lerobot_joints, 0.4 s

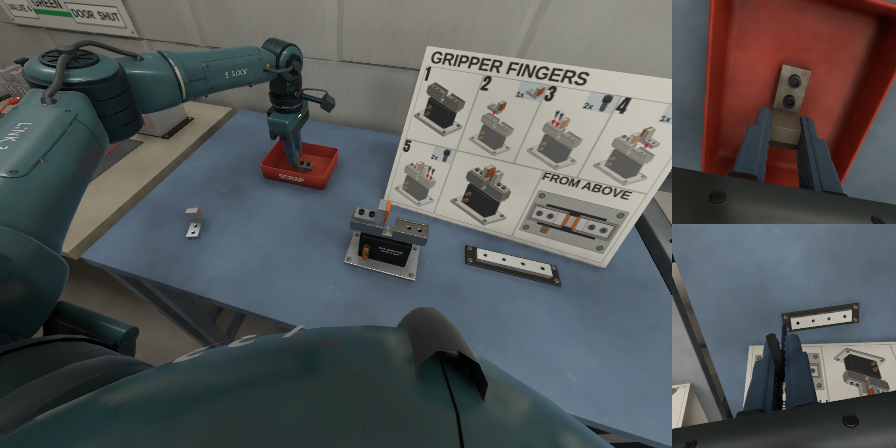R joints 116 62 -86 112 -67 110 -130, 372 -275 1107, 0 0 -100, -8 100 0, 5. L joints 92 34 -101 60 -84 82 -65, 596 277 889, 0 0 -100, -100 0 0, 21. Torso joints 356. Base. Head 17 50. Camera 103 23 1279, 62 19 -76, 29 -96 0
{"right_j1.pos": 116.1, "right_j2.pos": 61.9, "right_j3.pos": -85.5, "right_j4.pos": 112.1, "right_j5.pos": -67.0, "right_j6.pos": 110.1, "right_j7.pos": -129.6, "right_grip.pos": 4, "left_j1.pos": 91.6, "left_j2.pos": 34.0, "left_j3.pos": -100.6, "left_j4.pos": 59.8, "left_j5.pos": -84.0, "left_j6.pos": 82.3, "left_j7.pos": -64.8, "left_grip.pos": 19, "t1.pos": 355.6, "forward.pos": 0.0, "left.pos": 0.0, "turn_left.pos": 0.0, "pan.pos": 17.0, "tilt.pos": 49.9}

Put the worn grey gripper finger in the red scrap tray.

{"right_j1.pos": 116.1, "right_j2.pos": 61.9, "right_j3.pos": -85.5, "right_j4.pos": 112.1, "right_j5.pos": -67.0, "right_j6.pos": 110.2, "right_j7.pos": -129.6, "right_grip.pos": 0, "left_j1.pos": 91.3, "left_j2.pos": 33.7, "left_j3.pos": -100.5, "left_j4.pos": 59.1, "left_j5.pos": -83.8, "left_j6.pos": 82.5, "left_j7.pos": -65.3, "left_grip.pos": 32, "t1.pos": 355.7, "forward.pos": 0.0, "left.pos": 0.0, "turn_left.pos": 0.0, "pan.pos": 17.0, "tilt.pos": 49.8}
